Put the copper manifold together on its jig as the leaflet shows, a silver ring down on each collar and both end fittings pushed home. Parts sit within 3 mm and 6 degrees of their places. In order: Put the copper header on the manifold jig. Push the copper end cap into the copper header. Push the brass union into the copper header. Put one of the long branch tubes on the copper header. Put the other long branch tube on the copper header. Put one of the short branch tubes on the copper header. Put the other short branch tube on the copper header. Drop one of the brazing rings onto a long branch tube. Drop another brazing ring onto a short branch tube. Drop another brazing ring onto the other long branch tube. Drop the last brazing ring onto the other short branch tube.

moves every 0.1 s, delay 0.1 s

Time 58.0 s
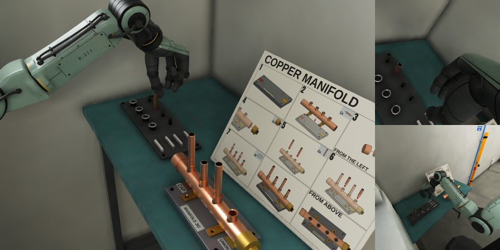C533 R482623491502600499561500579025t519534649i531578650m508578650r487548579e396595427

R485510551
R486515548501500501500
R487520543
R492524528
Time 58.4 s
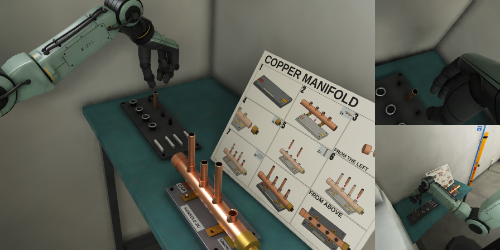C533 R475628512500600499561501579025t519534649i531578650m508578650r487548579e398594434

R497524512
R500515502
hold
hold
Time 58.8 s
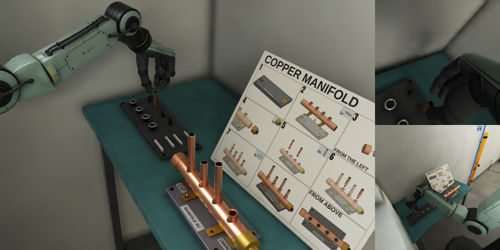C533 R474636518500600499561501579025t519534649i531578650m508578650r487548579e397594434

hold
R500511500
R500520500t500502500i500499500m500498500
R500522499t500505500i500496500m500495500
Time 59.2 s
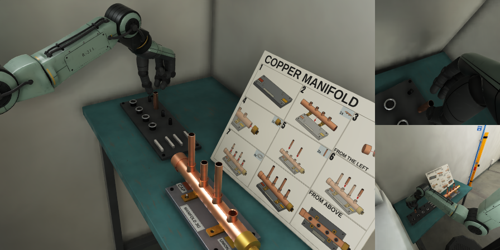C533 R474640518500600500561500579025t519534649i531578650m508578650r487548579e396594433

R500517500t500505500m500495500
R500510500t500505500i500496500m500495500
Rt500504500i500496500m500495500
Rt500504500i500496500m500495500
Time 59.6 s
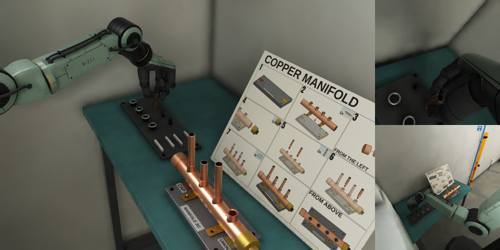C533 R474646518500600500561500579014t519539649i531573650m508572650r487548579e396594433

Rt500504500i500495500m500495500
Rt500505500i500495500m500495500
Rt500500499i500495500m500499500
Rt500502499i500499500m500498499
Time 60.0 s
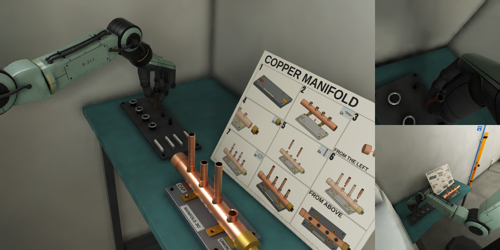C533 R474645518500600500561500579007t520542649i531568650m508568651r487548579e396594433

Rt500506498i499499499m500497498r500500499
R500499500t501509498i499499499m500496498r500500497
R500489500r500500496
R500477499i499497499
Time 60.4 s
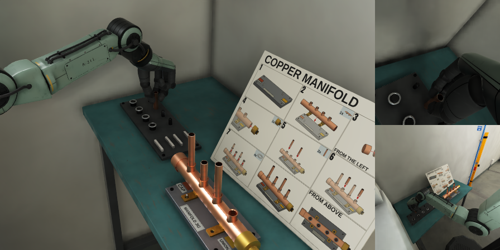C533 R474645518500600500561500579006t520543649i531568650m509568650r487548578e396594433

R503467496t500507498r500500497
R507464489m499496498r500500497
R515473474t500508498i499496499r500500497
R523486461t500509497i499495498m499495498r500501497
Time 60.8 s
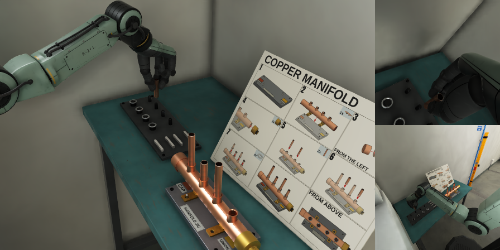C533 R476631514501600500561499579006t520543649i531568650m508567650r487548573e398594432

R527492454r500501497
R528493453r500501497
R527494454r500501497
R527494455
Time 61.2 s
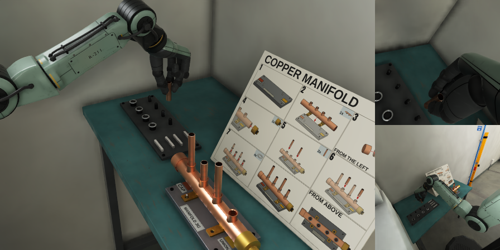C533 R488627494500600501561499579005t520543648i530568650m508567650r487549570e401594428

R527493455
R527493454r500502499
R527493454
R527493454
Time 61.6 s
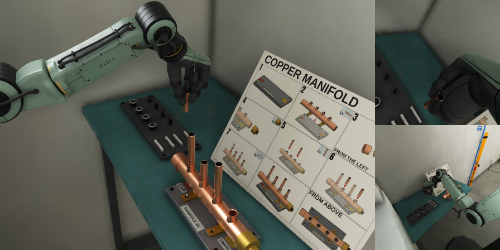C533 R500624474500600501561500579005t520543648i530568650m508567650r487551568e407593425

R527493454
R527493455
R527493455
R526493454
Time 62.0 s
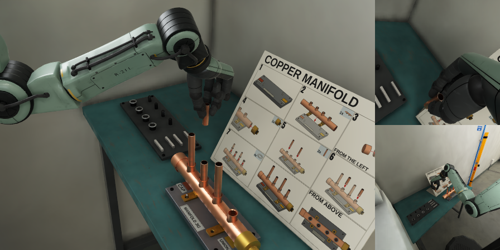C533 R512621454500600501561500579005t520543648i530568650m508567650r487552567e417589420

R524493453
R521492452
R516492450
R510493449499500500500t499508498
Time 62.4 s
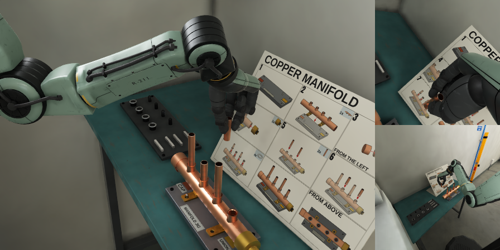C533 R522618433500600500561500579005t520543648i530568650m508567650r487552567e427585412

R504493448
R498493447
R493494447
R491496449
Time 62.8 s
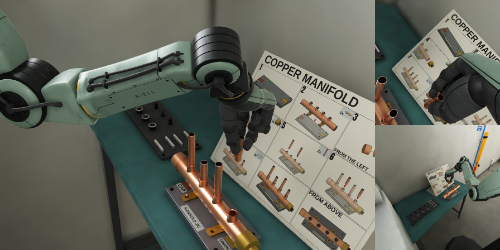C533 R523615409500600500561500579005t519543649i530568649m508567650r487552567e429582403

R491508455
R492521462
R495526477
R498523491
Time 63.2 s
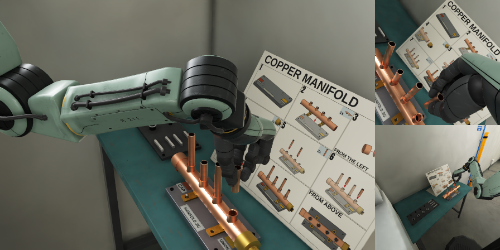C533 R519620390500600500561500579005t519543649i530568649m508567650r487552567e428582397

R500513499
R500504501
hold
hold
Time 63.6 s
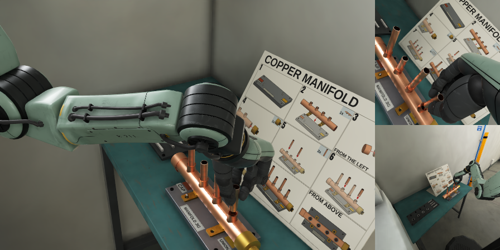C533 R519625390500600500561500579005t519543649i530568649m508567650r487552567e428582397

R499501500500500499500
R499502500501500498500
R498503500501500498500
R498504500501500498500
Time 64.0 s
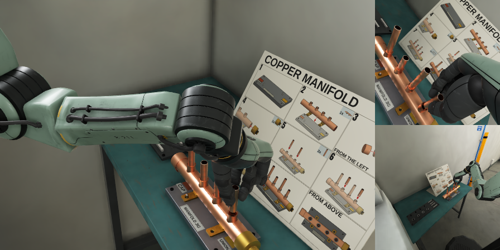C533 R519626390502600501561499579005t519543649i530568649m508567650r487552567e426583397

R499506500
R500507499
R500509500
R500509500
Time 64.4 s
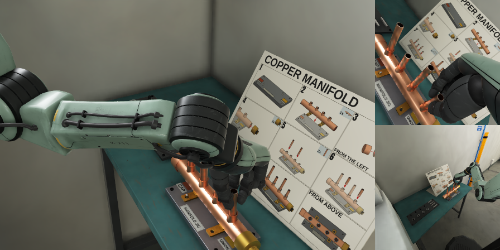C533 R519629389503600501561497579005t519543649i530568649m508567650r487552567e425583397

R500505500
R500501500
hold
hold
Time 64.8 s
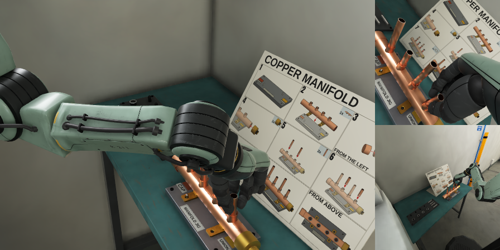C533 R519631389503600501561497579005t519543649i530568649m508567650r487552567e425583397

Rt500504499i500498500m500498499
R500501500500501500500t500499500i500499500m500499500
Ri500501500m500501500
hold
Rt500499500i500502500m500502500
